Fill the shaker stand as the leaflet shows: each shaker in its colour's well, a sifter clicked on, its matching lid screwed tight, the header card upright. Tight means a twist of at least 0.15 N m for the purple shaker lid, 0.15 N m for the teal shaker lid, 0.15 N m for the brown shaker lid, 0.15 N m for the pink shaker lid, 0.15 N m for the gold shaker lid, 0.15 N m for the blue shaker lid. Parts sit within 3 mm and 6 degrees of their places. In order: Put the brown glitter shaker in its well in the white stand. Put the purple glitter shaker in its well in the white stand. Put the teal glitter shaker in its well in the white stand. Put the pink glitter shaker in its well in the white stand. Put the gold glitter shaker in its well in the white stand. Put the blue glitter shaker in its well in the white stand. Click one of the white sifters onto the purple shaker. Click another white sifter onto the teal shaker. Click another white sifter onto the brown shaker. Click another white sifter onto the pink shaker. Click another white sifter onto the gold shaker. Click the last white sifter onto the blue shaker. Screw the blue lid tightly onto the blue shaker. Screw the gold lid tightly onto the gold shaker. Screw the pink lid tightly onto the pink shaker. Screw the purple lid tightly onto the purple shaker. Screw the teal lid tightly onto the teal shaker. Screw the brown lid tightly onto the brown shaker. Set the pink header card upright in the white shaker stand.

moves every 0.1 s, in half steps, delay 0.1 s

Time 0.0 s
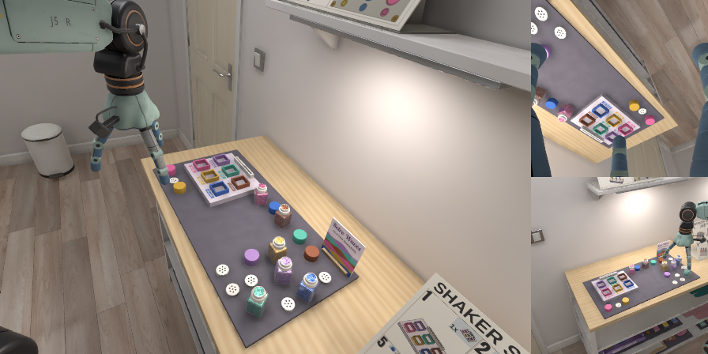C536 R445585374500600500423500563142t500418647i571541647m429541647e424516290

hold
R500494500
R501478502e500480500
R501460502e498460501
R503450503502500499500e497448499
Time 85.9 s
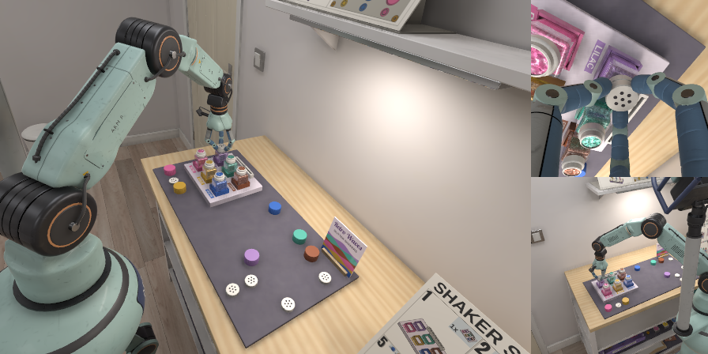C536 R472642489503600509585493553027t500483645i519511646m478514647e445539411

hold
Rt500506498i487496495m514494495
Rt500501500i499500500m501499500
Rt500498500i502501500m498501500
Rt500496500i503502500m497502500
Rt500489500i507504500m493504500
Rt500488501i508505500m493504500
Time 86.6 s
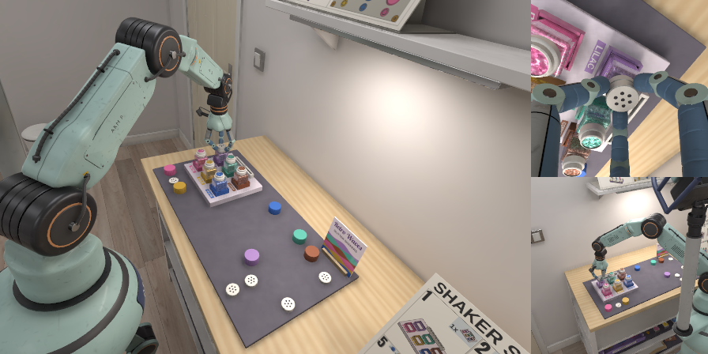C536 R472642489503600509585493553034t500479646i522513646m475515647e445539411

Ri505503500m497501500
Rm501499499
R495488493
R482468483m502499500
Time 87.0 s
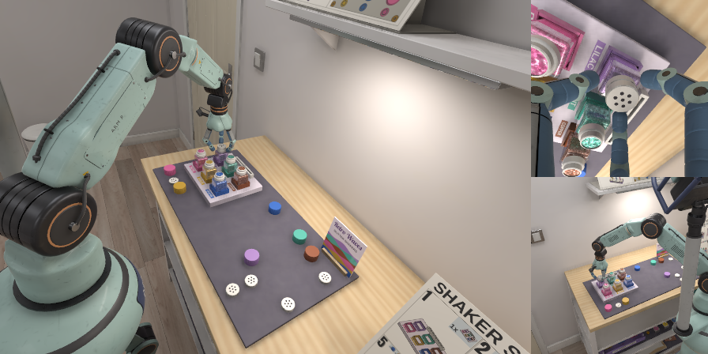C536 R472642489503600509585493553049t500469646i528516646m471517647e445539411

R461460468500492500500m501499500
R433470447497472499500
R415484433493452499500
R409494425490438497500
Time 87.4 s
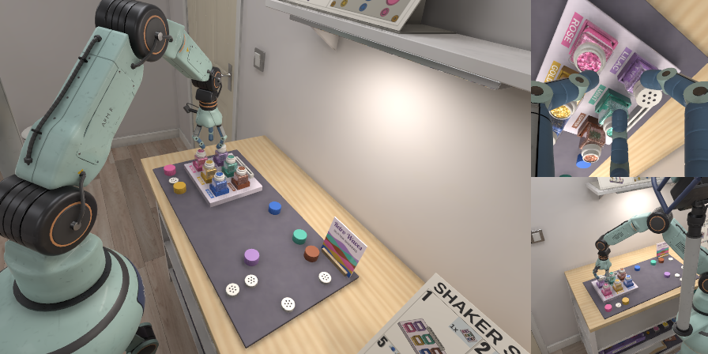C536 R461635481502600509576493564048t500469647i528516646m472516646e440530405

R412502426491430499500
R410510428491426499500
R417530434491430499500
R432558445492436501500
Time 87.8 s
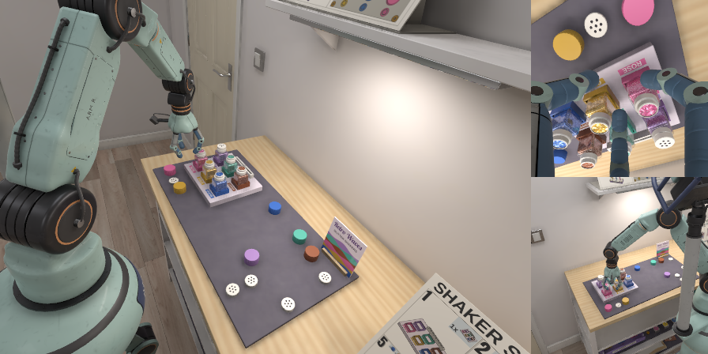C536 R442636465501600504534496594048t500468647i528516646m472516646e432519396

R454574462493450503500
R475574482496472502500
R491554495498490501500
R497526499
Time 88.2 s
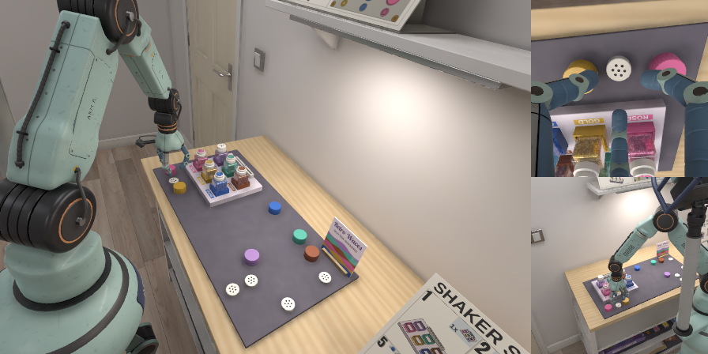C536 R433651458500600500504500600048t500468647i528516646m472516646e428522400

hold
R499500498
hold
R500510500
